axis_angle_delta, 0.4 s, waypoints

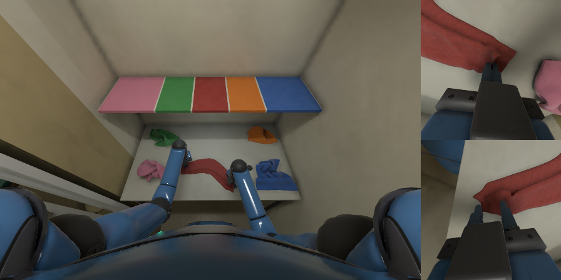R 385 -133 862, 0 0 -100, 81 59 0, 41. L 509 165 849, 0 0 -100, -37 93 0, 3. Base. Head 0 54. Camera 103 0 1697, 58 0 -81, 0 -100 0

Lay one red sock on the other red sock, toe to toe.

right position: 0.1 0.0 0.0; rotation: 0.20 -0.46 -0.87 0.5; gripper: 4.4
left position: -0.4 0.1 0.7; rotation: -0.89 -0.44 -0.12 4.1; gripper: 0.4
base: 0.0 0.0 0.0
